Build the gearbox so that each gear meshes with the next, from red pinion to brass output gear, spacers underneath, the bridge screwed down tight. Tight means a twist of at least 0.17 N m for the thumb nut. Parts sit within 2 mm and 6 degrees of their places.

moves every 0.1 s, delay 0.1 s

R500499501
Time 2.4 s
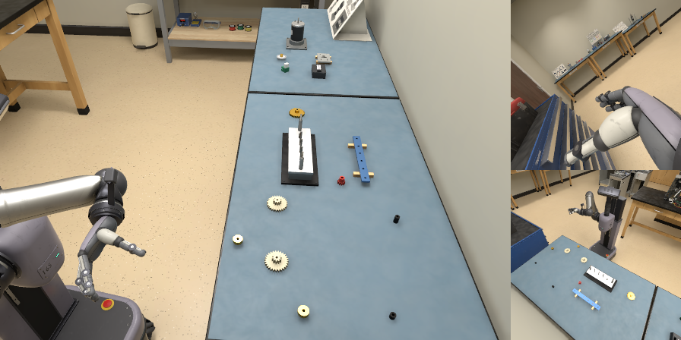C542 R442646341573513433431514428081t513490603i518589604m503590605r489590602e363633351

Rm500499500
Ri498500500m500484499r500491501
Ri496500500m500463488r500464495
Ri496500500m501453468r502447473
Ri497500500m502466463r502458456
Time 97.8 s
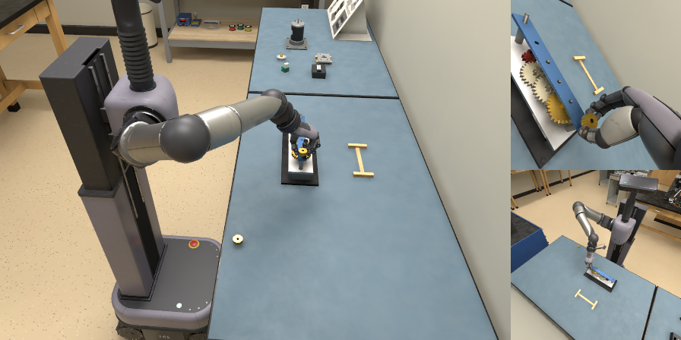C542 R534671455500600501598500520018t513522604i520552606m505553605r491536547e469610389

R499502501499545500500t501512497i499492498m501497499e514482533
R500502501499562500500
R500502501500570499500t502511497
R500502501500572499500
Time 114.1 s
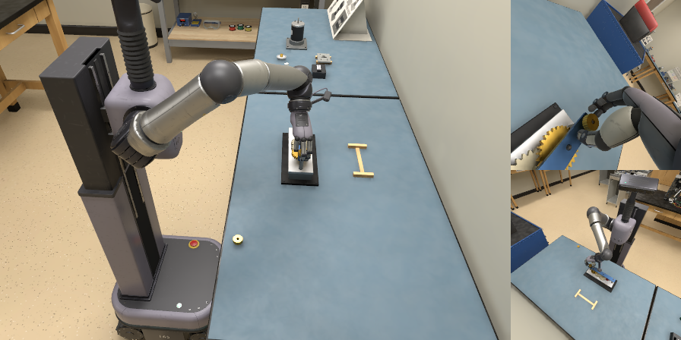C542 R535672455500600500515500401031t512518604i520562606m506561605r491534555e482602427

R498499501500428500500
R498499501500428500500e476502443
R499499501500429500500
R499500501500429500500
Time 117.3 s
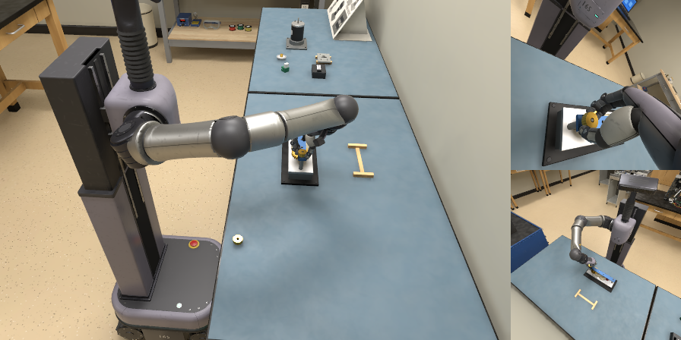C542 R534672455501600498437502578018t513524604i520554605m505554604r491536547e487623404

R500498501501521500500
hold
hold
hold
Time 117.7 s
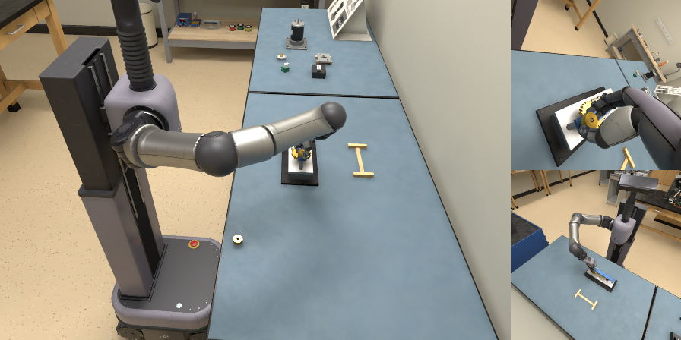C542 R534672455500600500469500595018t513524604i520554605m505554604r491536547e482624395

Rt500509498i499494498m500497499
R500500501500496500500t500504499i499497499m500499499
R500500501500477500500t500499500i500501500m500501500
R500500501500455500500t500498500i500502500m500502500
R500500502500438500500t500497500i500503500m500503500
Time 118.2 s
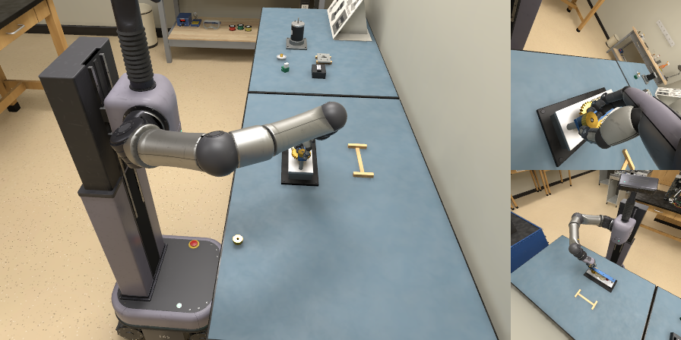C542 R534672455500600500463500593020t513523604i520555605m505555605r491536547e483625396

R499500502500432500500t500496500i500503500m500503500
R498499502500434501500t500497500
R498499502499438501500e514499550
R498499502499440501500i500502500m500502500r500499504e504480553
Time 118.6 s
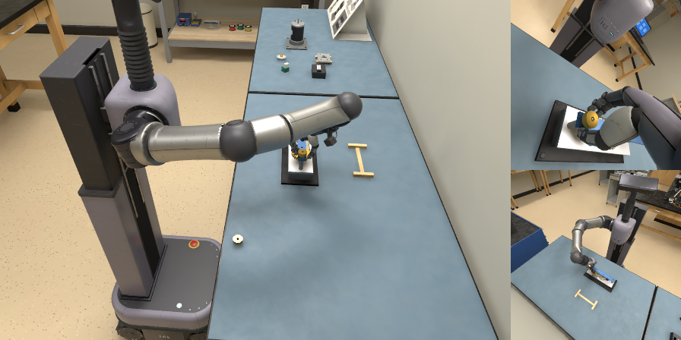C542 R535672455501600500410501544027t513519604i520559605m505559605r491536547e492628412

R499498502499437500500t499499500e496467553
R499497500499433500500r500499504e491466543
R499497500499430500500r500499504
R499498499499429500500r500499504e485470516
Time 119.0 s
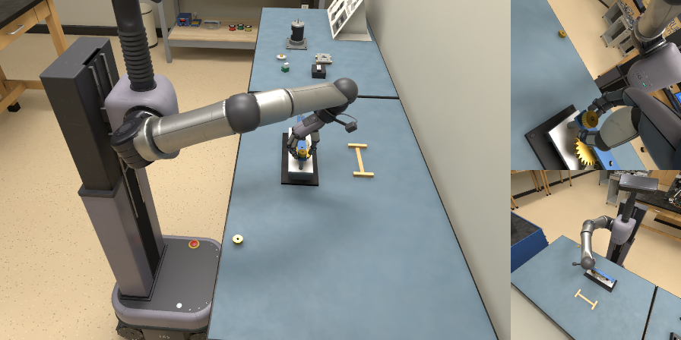C542 R535672455501600500402501482029t513519604i520561605m505560605r491535550e493620429

R499499500499428500500m500501501r500499503e479463511
R499499500499428500500
R499499500499428501500r500500501e476465490
R499499500499428501500
